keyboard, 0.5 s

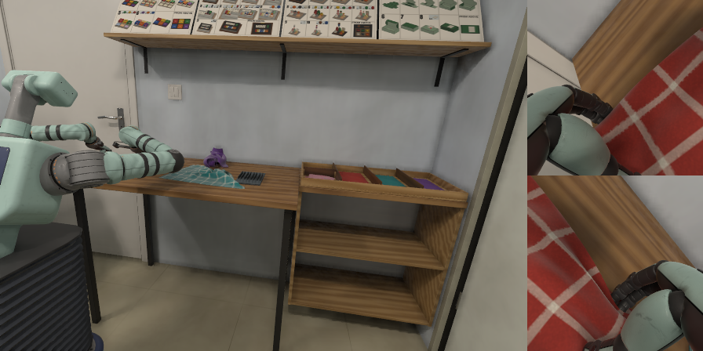R -579 344 1250, 0 100 -1, 15 1 99, 40, tips 13 11 105, 17 65 105, 4 64 105. L -786 342 1297, 1 100 3, -15 3 -99, 72, tips 13 5 105, 18 -80 105, 3 -80 106. Base. Camera 1158, 2 27 96, 100 -6 0

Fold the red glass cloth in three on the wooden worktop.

R> x1 L> s6 x3 thumb 0 -2 0 index 0 3 0 middle 0 1 0
